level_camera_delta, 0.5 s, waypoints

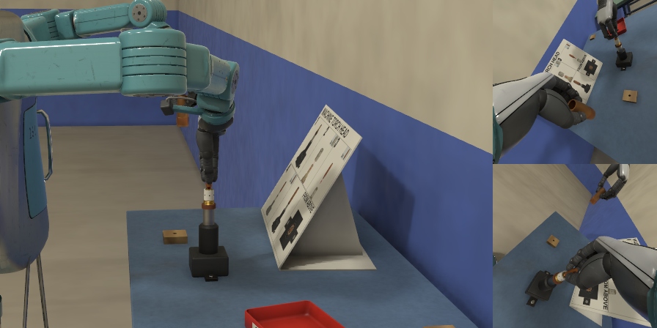R -64 355 1501, 1 100 -1, -2 1 100, 3, tips 15 37 123, 23 54 125, 6 54 124. L -138 266 1831, 0 100 0, -87 0 49, 18, tips 15 -30 124, 24 -63 125, 6 -63 124. Base. Camera 545, 0 22 98, 100 -2 0

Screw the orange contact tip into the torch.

R499501500500583500497t503512496i499494498m500495498 L500500500500500500485t503475491i498514495m500512495
